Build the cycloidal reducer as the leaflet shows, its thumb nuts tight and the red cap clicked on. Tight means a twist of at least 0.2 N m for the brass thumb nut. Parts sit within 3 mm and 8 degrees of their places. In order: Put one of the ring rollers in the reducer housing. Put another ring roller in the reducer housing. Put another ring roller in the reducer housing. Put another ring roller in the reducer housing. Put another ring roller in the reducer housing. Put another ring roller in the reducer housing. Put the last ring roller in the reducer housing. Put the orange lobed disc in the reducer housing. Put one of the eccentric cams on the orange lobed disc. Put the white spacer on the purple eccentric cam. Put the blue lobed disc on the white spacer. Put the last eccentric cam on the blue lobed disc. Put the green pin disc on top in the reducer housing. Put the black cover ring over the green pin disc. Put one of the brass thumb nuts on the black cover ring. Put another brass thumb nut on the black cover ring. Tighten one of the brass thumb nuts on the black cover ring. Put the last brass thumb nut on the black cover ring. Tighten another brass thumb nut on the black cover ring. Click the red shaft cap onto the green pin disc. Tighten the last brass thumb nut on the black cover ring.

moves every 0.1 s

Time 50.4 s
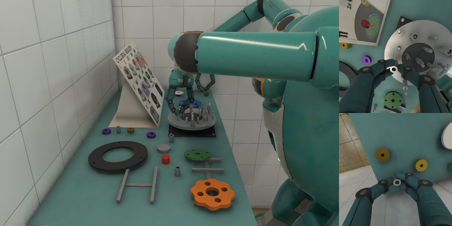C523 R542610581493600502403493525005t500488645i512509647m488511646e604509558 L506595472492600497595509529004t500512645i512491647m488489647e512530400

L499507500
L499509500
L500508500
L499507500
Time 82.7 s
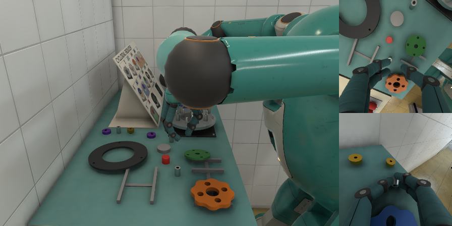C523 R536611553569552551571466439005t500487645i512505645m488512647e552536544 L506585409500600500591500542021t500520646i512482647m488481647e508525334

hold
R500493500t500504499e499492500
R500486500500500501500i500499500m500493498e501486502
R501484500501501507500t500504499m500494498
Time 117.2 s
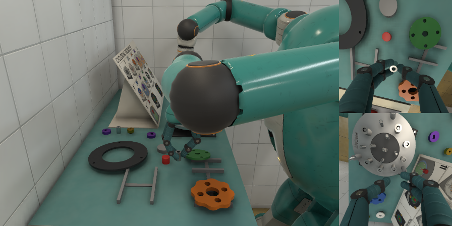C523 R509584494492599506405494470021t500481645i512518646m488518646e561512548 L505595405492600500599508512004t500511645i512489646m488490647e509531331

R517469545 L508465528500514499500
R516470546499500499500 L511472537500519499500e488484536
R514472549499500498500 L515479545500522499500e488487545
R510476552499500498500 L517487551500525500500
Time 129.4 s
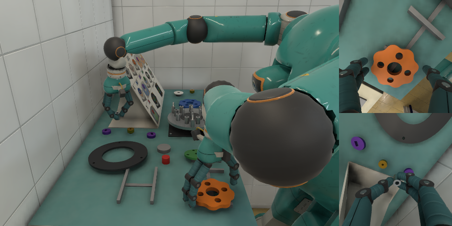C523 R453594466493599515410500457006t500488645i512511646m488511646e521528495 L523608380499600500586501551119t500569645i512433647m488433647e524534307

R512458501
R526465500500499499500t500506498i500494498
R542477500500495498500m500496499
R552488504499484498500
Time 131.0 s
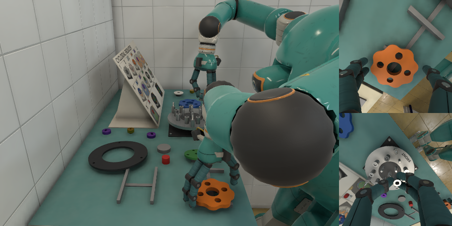C523 R528584481490599489576500435005t500489645i512511646m488511646e567512551 L523608380499600500586501551119t500569645i512433647m488433647e524534307

R521524505499479502500
R511522502500489501500
R503514501500496500500
R500507500
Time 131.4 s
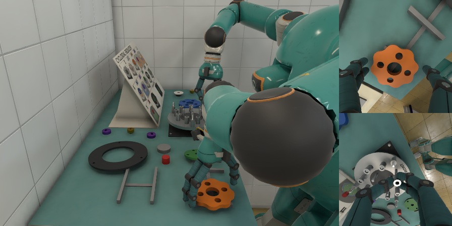C523 R532592482491599487585500447005t500489645i512510646m488511646e571515553 L523608380499600500586501551119t500569645i512433647m488433647e525534307

R500502500
hold
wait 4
R499500501502500498500
R498500502503500496500
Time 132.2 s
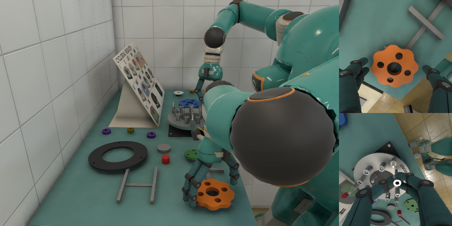C523 R532592482492599488584500446005t500489645i512510646m488511646e570516553 L523608380499600500586501551119t500569645i512433647m488433647e525533307

R498501501502500497500
R500503500
R501504501
R501503500
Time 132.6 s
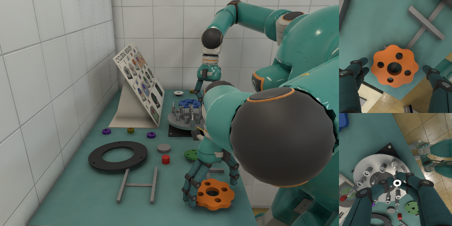C523 R532593482495599490584499446005t500489645i512510646m488511646e568516552 L523608380499600500586501551119t500569645i512433647m488433647e525533307

R500503500
R500504500
R500504500
R500503500
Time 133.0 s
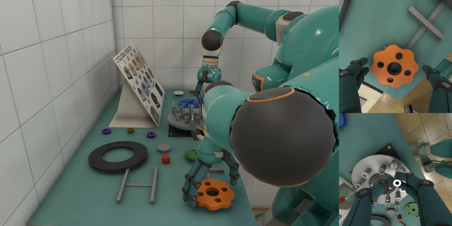C523 R532595482495599490584499446005t500489645i512510646m488511646e567517552 L523608380499600500586501551119t500569645i512433647m488433647e525533307

hold
hold
hold
R499504500
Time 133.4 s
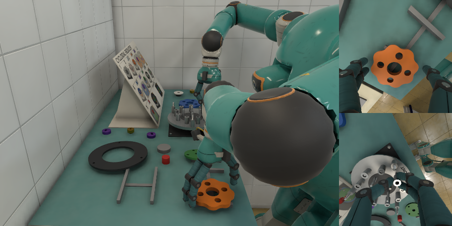C523 R532595482495599490584499446005t500489645i512510646m488511646e567517552 L523608380499600500586501551119t500569645i512433647m488433647e525533307

R499507500
R500509500
R500509500
R499507501
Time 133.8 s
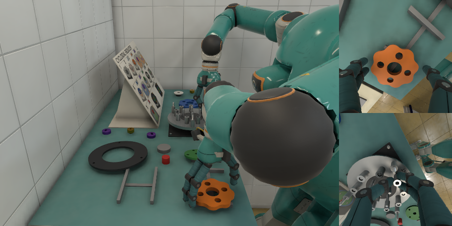C523 R532599482495599490584499446005t500489645i512510646m488511646e566519552 L523608380499600500586501551119t500569645i512433647m488433647e525533307

R499505501
hold
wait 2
Rt500503499i500497499m500497499 Lt500494500i500505500m500505500
Rt500499500i500499500m500499500
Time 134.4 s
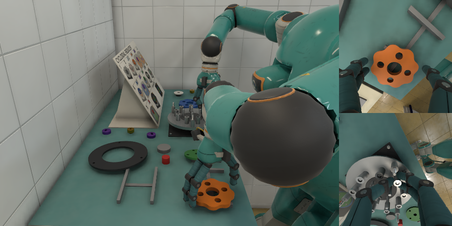C523 R532600482495599490584499446005t500489645i512511646m488512646e566520552 L523608380499600500586501551114t500566645i512435647m488435647e525533307

Rt500498500i500502500m500501500
Rt500497500i500503500m500503500 Lt500497500i500504500m500504500
R500501500t500496500i500504500m500504500 Li500504500m500504500
Rt500495500i500506500m500506500 Lt500498500i500504500m500504500
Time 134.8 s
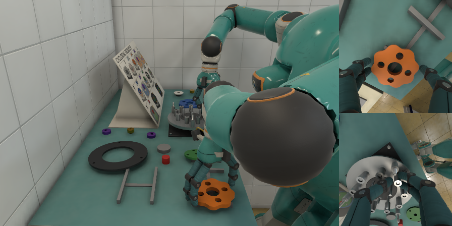C523 R532600482495599490584499446012t500485645i512514647m488515646e566520552 L523608380499600500586501551104t500562645i512440647m488440647e525533307

Rt500495500i500506500m500506500 Lt500497500i500505500m500504500
Ri500504500 Lt500497500i500505500m500504500
Rm500501500 Lt500497500i500505500m500505500
Lt500502500i500505500m500499500
R500498500t500499501 Li500505500m500499500
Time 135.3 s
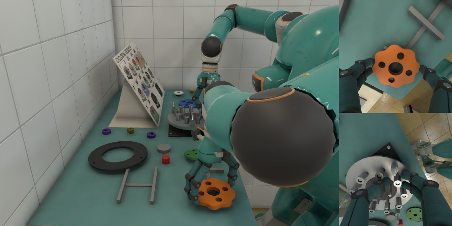C523 R532600482495599490584499446021t500481645i512519647m488519646e566520552 L523608380499600500586501551099t500560645i512446647m488443647e525533307

R500495501 Li500505500
R500490501 Li500505500
R500486500 Li500505500
R500488499 Li500505500
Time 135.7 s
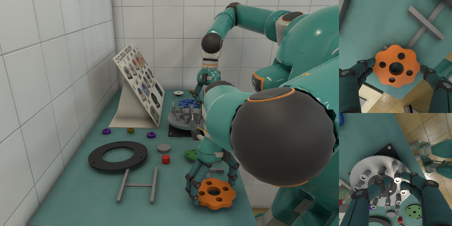C523 R532596482495599490584499446021t500480646i512519647m488519646e567518552 L523608380499600500586501551099t500562645i512451647m488442647e525533307

R500494500 Lt500493501i500502500m500503500
Lt500485501i500506500m500508501
R500500500 Lt500479501i500511500m500513501
Li500514500m500512501
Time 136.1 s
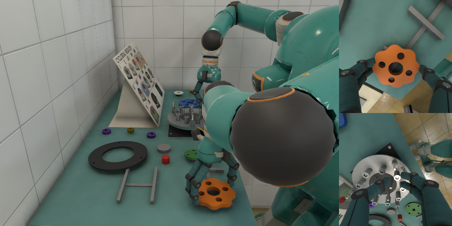C523 R532594482495599490584499446021t500480646i512519647m488519646e568517552 L523608380499600500586501551094t500558645i512450647m488443647e525533307

Lt500482501i500516500m500514501
R501499502500501499500 L500498500
R503493510500505499500 L500488501
R507485520500511499500 L499477502499499500500
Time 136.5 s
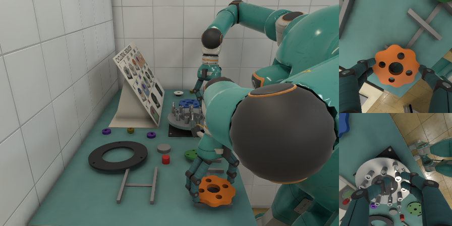C523 R533592485495599490581498442021t500480646i512519647m488519646e570516553 L523605380499600500586501551094t500559646i512451647m488444647e524532307

R511476531500517498500 L499468510499496500500
R513469541501522497500 L500464519500493500500
R515466547501525497500 L499468531500489499500
R515466549501526497500 L498475541500485499500
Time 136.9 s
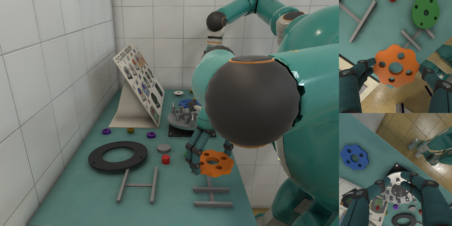C523 R539579504496600492557496418021t500480646i512519647m488519646e592506557 L523591390499600500578501562094t500559646i512451647m488444647e518527314

R513467550501526497500 L497483549500482500500e469498551
R509468550501526497500 L496489554500480500500
R499473552501527497500 L496493557500479500500
R488479553501529497500 L496495559501479500500
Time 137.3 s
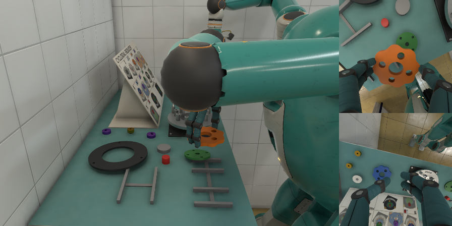C523 R541565526497600495519495402021t500480646i512519647m488519646e612501555 L521586414499600499556501583094t500559646i512451647m488444647e506527339

R479486553501528498500 L495497561501478500500
R472491552502527498500 L495498562500477500500
R467497549502526498500 L497498562500478501500
R464502546502525499500 L498499561501478501500
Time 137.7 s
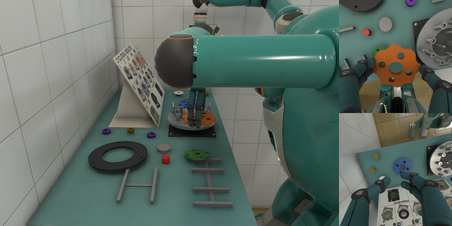C523 R528562549499600497477496403021t500480646i512519647m488519646e605502556 L520585442500600498525502597094t500559646i512451647m488444647e503528366

R465509544503523499500 L498499561501477500500
R468516541503521499500 L497499561501477500500
R474526535502517500500e471510500 L496498559501478501500
R479533528502513500500 L495499555501480501500
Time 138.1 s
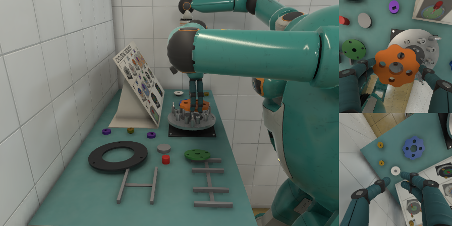C523 R516571566500600499450499413021t500480646i512519647m488519646e591507557 L519585468501600498491502600094t500559646i512451647m488444647e508528392

R486535518502509500500 L497507545501484501500
R492534510501505501500 L498514531501488501500
R496526504501502501500 L498516516
R498516500 L499512505
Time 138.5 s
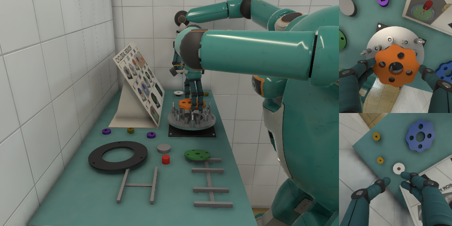C523 R512583570500600500444500417021t500480646i512519647m488519646e585512557 L518590480500600499477501597094t500559646i512451647m488445647e515530406

R499508499 L499507500
hold
hold
L500499500500499500500
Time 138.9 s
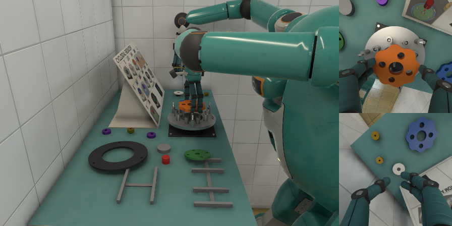C523 R512585570500600500444500417021t500480646i512519647m488519646e585512557 L518591480500600499477501597094t500559646i512451647m488445647e515531405

hold
hold
L500500500
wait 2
L500501499
L499502498
L499503498
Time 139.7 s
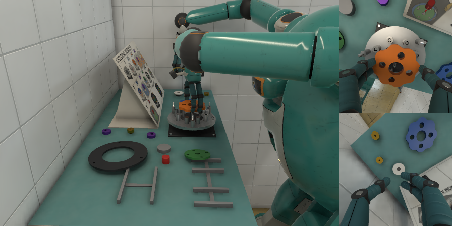C523 R512585570500600500444500417021t500480646i512519647m488519646e585512557 L518592479500600499476501597094t500559646i512451647m488445647e515531405

L499504499
L499505500
L500504500
L500504500
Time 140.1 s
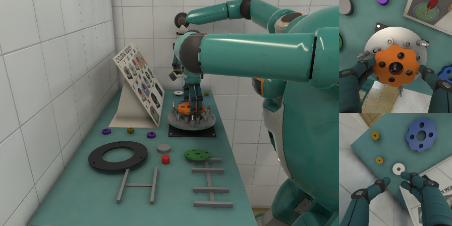C523 R512585570500600500444500417021t500480646i512519647m488519646e585512557 L518594479500600499476501597094t500559646i512451647m488445647e515532405

L500504500
hold
hold
hold
Lt500481500m500499501
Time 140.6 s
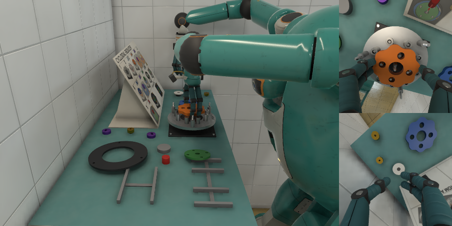C523 R512585570500600500444500417021t500480646i512519647m488519646e585512557 L517595479500600499476501597094t500559646i512451647m488444647e515533405

Lm500491498
Lm500489497
Li500518499m500489497
Lt500485501i500520499m500489497
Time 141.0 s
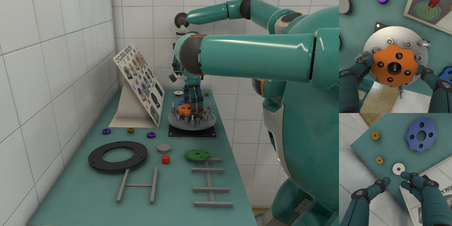C523 R512585570500600500444500417021t500480646i512519647m488519646e585512557 L518595479500600499476501597098t500555645i512448647m488433645e515533405

Lt500486501m500489496
Li500521499m500489496
Lm500490496
hold
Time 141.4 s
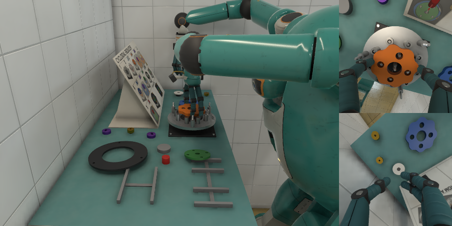C523 R512585570500600500444500417021t500480646i512519647m488519646e585512557 L517595479500600499476501597104t500556646i512448647m488421640e515533405

hold
hold
hold
L500500502
L500500503500501499500
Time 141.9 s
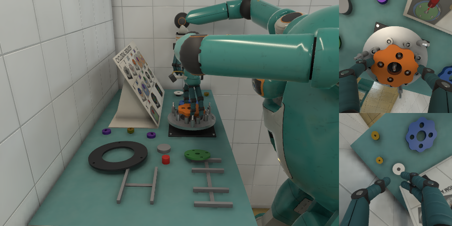C523 R512585570500600500444500417021t500480646i512519647m488519646e585512557 L517595480500600499476501597105t500556646i512448647m488419639e515533405

L500501503
L500502501499500499500
L500502500
L500502500
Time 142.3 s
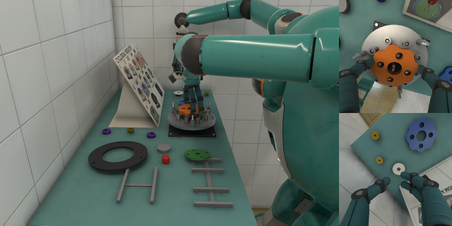C523 R512585570500600500444500417021t500480646i512519647m488519646e585512557 L518596480502600498477502597105t500556646i512448647m488419639e516533406

L500503500
L500505500
L500507500
L499507500
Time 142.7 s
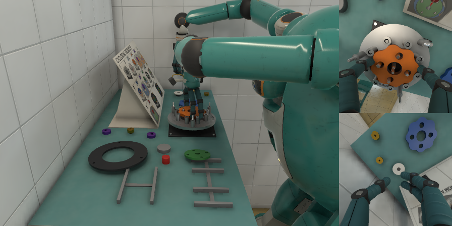C523 R512585570500600500444500417021t500480646i512519647m488519646e585512557 L518598480502600498477502597105t500556646i512448647m488419639e516534407

L500507500
L500506501
L500504501
L500502500
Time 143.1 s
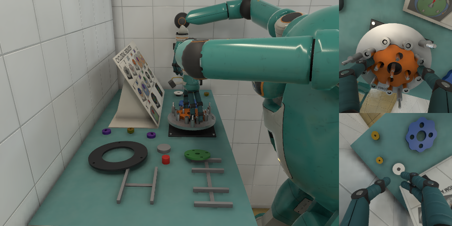C523 R512585570500600500444500417021t500480646i512519647m488519646e585512557 L517600480502600498477502597105t500556646i512448647m488419639e516536407

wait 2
L500500500
hold
Lt500507499i500498500m500497499
Lt500510499i500496500
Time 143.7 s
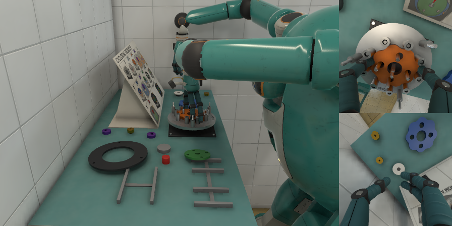C523 R512585570500600500444500417021t500480646i512519647m488519646e585512557 L517601480502600498477502597108t500558646i512448647m488418639e516536407

Lt500512498i500495500m500497499
L500500500t500507499i500496500m500497499
Lt500499500i500499500m500497499
Lt500495501i500501500m500497499
Lt500494501i500502500m500496499
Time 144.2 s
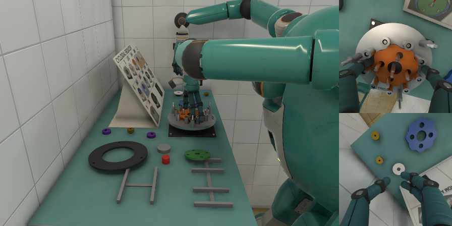C523 R512585570500600500444500417021t500480646i512519647m488519646e585512557 L517601480502600498477502597118t500564645i512444647m488414638e516536407

Lt500495501m500496499
Lm500496498
Lt500497500m500496498
Lm500495498
Lm500496498
Lm500496498
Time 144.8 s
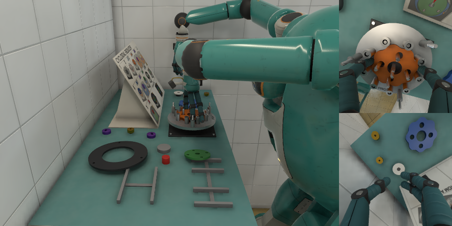C523 R512585570500600500444500417021t500480646i512519647m488519646e585512557 L517601480502600498477502597116t500558645i512445647m488405635e516536407

L500499500m500495497
L501492500m500495497
L501483500m500495496
L500480500m500496496
